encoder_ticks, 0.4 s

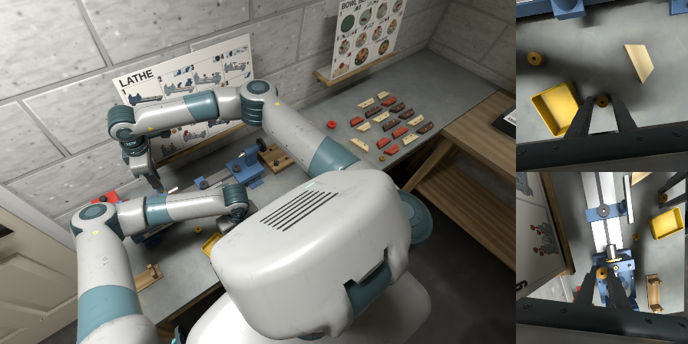R joints 88 4 -89 80 -93 91 4, 621 79 199, 0 0 -100, -95 32 0, 23. L joints 70 5 -102 114 66 -86 112, 380 -79 21, 0 0 -100, 0 -100 0, 39. Torso joints 805. Base. Camera 49 83 926, 47 -34 -82, -57 -82 1
3049,2095,1040,2956,995,3082,2098,23,2847,2102,885,3340,2801,1073,3319,39,805,0,0,2048

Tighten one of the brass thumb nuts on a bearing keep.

3044,2094,1047,2952,991,3089,2590,18,2847,2102,885,3340,2801,1073,3319,39,805,0,0,2048
